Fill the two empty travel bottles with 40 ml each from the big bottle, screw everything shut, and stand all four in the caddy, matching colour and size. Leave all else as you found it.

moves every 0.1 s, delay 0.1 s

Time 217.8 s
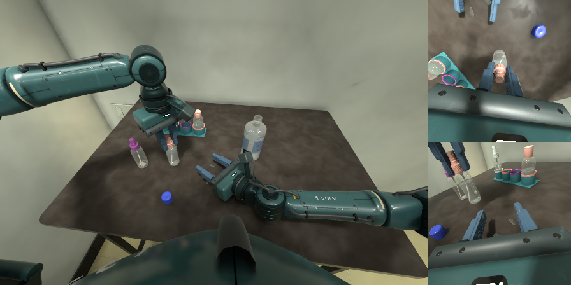C545 R494603335431521570572501570057e605578283 L468586337501600501429501429022e401537308 E505545

L497485515500484500500e504491502
L496487518500482500500e505489502
L496489521500482500500e506493503
L496491524500481500500e509495505
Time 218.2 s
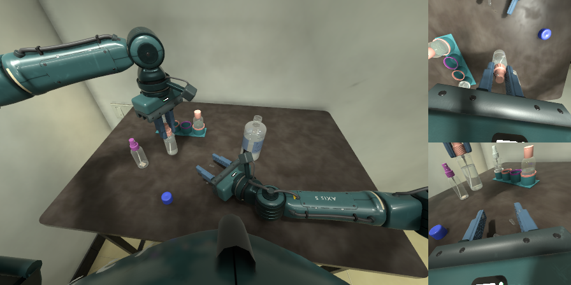C545 R494603335431521570572501570057e605578283 L467580342501600501447501415022e402533308 E505545

L496492526500481500500
L495494526500480500500
L495496526501480500500
L494498526501480500500
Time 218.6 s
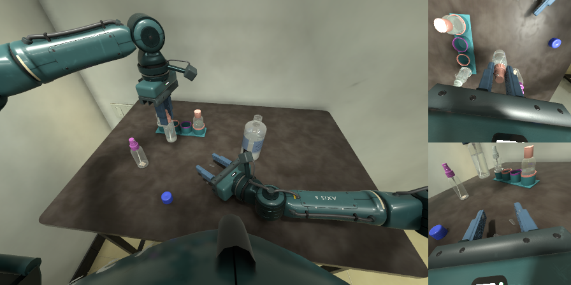C545 R494602335431521570572501570057e605578283 L466577353501600500472501404022e406531310 E505545

L494499526500481500500
L494501526500481500500
L496503526501482500500
L497504525501483500500
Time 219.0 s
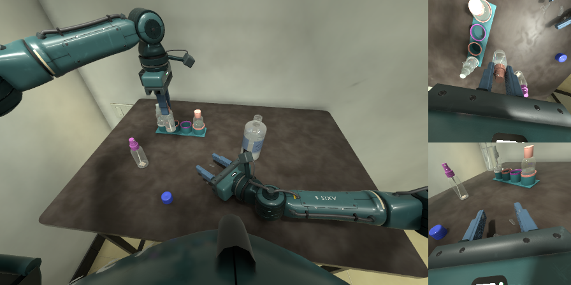C545 R494602335432521570572501570057e605578283 L464576363501600501501501400022e411531313 E505545

L497504523500483500500
L497505520500485501500
L497507518500487501500
L499507517501492500500
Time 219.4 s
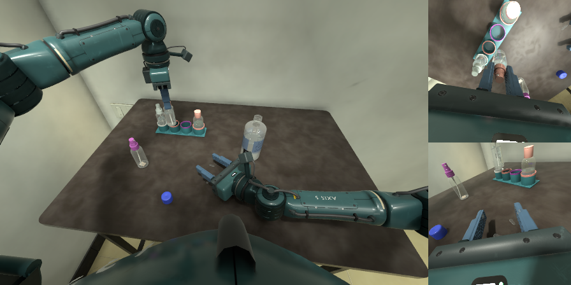C545 R494602335432521570572501570057e605578283 L462578373500600501525501403022e417532316 E505545

L499507515
L500507512
L500507508
L500504504
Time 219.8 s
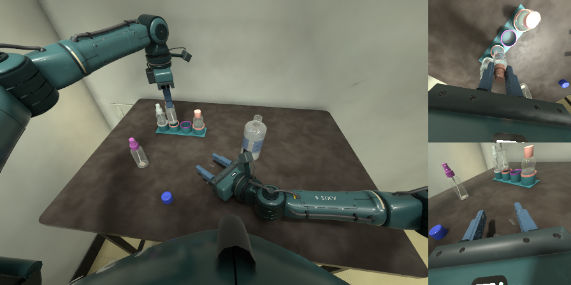C545 R494602335431521570572501570057e605578283 L462581379500600502532501405022e422534318 E505545

hold
hold
hold
hold
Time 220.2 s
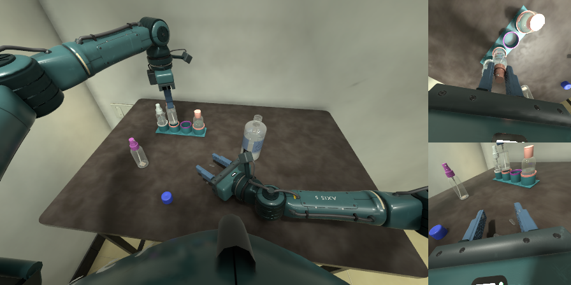C545 R494602335431521570572501570057e605578283 L462582380500600502531502405022e422534318 E505545

hold
hold
hold
hold
